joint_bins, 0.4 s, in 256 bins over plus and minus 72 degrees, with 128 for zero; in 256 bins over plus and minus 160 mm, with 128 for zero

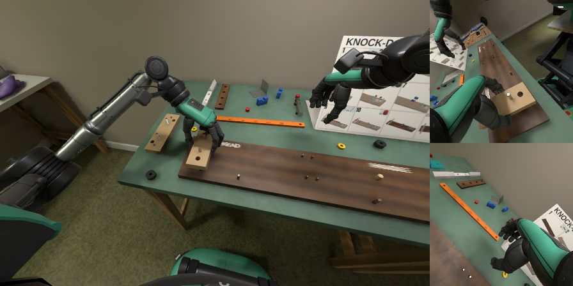R joints 99 63 -82 114 -109 68 -140, 533 -191 151, 0 0 -100, 97 25 0, 52, tips 15 13 124, 21 80 125, 4 80 125, -12 81 122, -28 83 110. L joints 50 44 -36 106 97 -93 -38, 414 122 77, -22 -2 -98, 1 100 -3, 52, tips 15 -13 124, 23 -80 126, 6 -80 126, -10 -43 56, -22 -42 51. Torso joints 230. Base. Head 12 42. Camera 142 17 426, 63 15 -76, 21 -98 -3

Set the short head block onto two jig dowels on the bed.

128 128 128 128 128 128 128 139 128 128 128 128 128 128 128 128 128 128 128 128 128 128 128 127 128 127 128 127 129 127 97 128 128 128 128 128 128 128 128 128 128 128 128 128 128 128 128 128 128 128 128 128
